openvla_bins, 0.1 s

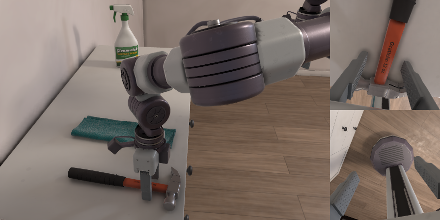R 390 -123 929, 0 85 53, 77 -33 54, 104. L -35 187 762, -1 85 52, 21 -51 83, 61. Camera 1394, 1 -85 -53

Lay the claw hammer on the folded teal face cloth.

128 128 128 128 128 128 255 128 128 128 128 128 128 150
